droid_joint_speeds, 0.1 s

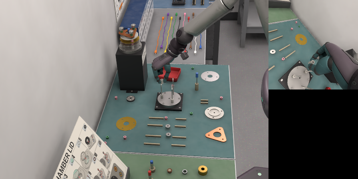R joints 13 32 5 102 51 20 -76, 595 -8 165, 0 0 -100, 92 39 0, 1, tips 16 34 124, 16 56 125, 7 45 63, -10 43 56, -22 42 51. Torso joints 754. Base. Camera 308 1378 1180, 23 -77 -60, -97 -23 -8

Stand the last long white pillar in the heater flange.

[0.38, -0.03, 0.01, 0.13, 0.27, 0.16, -0.57, 1.00, 0.000, 0.000, 0.000, 0.000, 0.000, 0.000, 0.000, 0.000, 0.000, 0.000, 0.000, 0.000, 0.000, 0.000, 0.000, 0.004, 0.000, 0.000, 0.00]
